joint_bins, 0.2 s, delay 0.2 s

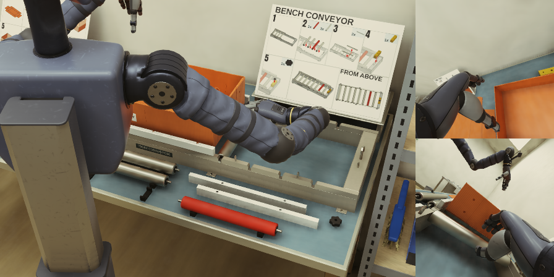R joints 2 51 0 57 134 -91 -109, 417 -431 96, 26 62 -74, 28 69 67, 44, tips 15 17 124, 21 77 126, 4 77 125, -13 77 121, -28 79 110. L joints 73 -6 -51 81 25 -108 55, 587 -85 374, 0 0 -100, -100 0 0, 96, tips 15 12 123, 21 -106 124, 4 -106 125, -13 -107 122, -28 -104 102. Torso joints 804. Base. Camera -959 -361 1132, 78 3 -62, 3 -100 -2

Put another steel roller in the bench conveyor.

104 150 140 159 137 139 143 124 128 128 128 128 128 128 128 128 128 128 128 128 128 128 128 129 128 128 128 128 128 128 255 128 128 128 128 128 128 128 128 128 128 128 128 128 128 128 127 128 128 128
